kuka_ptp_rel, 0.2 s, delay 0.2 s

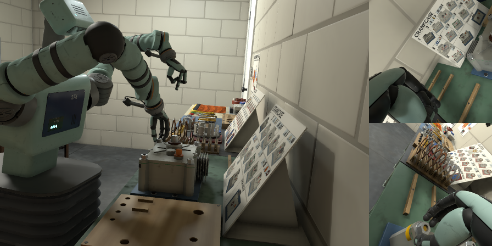R joints 129 25 -98 105 100 -35 47, 365 171 980, -1 0 -100, 25 97 0, 24, tips 13 20 104, 18 57 105, 3 56 105. L joints 74 134 -41 128 142 -70 34, 363 360 1141, 0 0 -100, -98 20 0, 0, tips 18 -37 67, 14 -40 105, 5 -37 62. Torso joints 200. Camera 742 -871 1241, -26 95 -18, 96 28 6

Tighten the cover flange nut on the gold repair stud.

R: PTP_REL {A1 0.09, A2 -0.24, A3 0.03, A4 -0.09, A5 -0.06, A6 -0.02, A7 0.25}
R: GRIP(22.0)
L: PTP_REL {A1 -0.01, A2 -0.04, A3 -0.09, A4 -0.06, A5 -0.04, A6 0.04, A7 -0.08}
